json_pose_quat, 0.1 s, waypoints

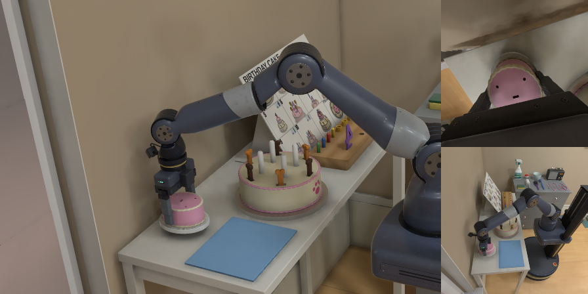R 617 240 891, 0 0 -100, 0 -100 0, 88. Base. Camera -323 1450 1740, 50 -76 -41, -85 -51 -11
{"arm": {"position": [0.617, 0.240, 0.891], "rotation": [0.001, 1.000, 0.002, -0.001], "gripper": 0.088}, "base": [0.000, 0.000, 0.000]}

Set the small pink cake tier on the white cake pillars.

{"arm": {"position": [0.617, 0.240, 0.897], "rotation": [0.001, 1.000, 0.002, 0.003], "gripper": 0.087}, "base": [0.000, 0.000, -0.001]}
